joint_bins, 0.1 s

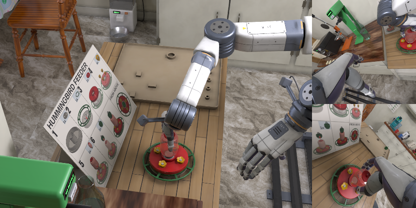R joints 85 28 -98 77 71 -113 151, 588 -251 117, -1 0 -100, -24 -97 0, 57, tips 15 9 124, 24 80 125, 6 81 125, -10 43 56, -22 41 51. L joints 105 31 -91 126 -113 91 -84, 457 47 272, 0 0 -100, -100 0 0, 96, tips 15 12 123, 21 -106 124, 4 -106 125, -13 -107 122, -28 -104 102. Torso joints 738. Base. Camera 958 630 1099, -26 -70 -66, -94 35 0

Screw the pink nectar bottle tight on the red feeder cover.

135 134 119 143 120 140 109 188 128 129 128 128 128 128 128 128 128 128 127 130 128 127 129 129 128 129 127 129 128 127 255 128 128 128 128 128 128 128 128 128 128 128 128 128 128 128 126 128 128 128
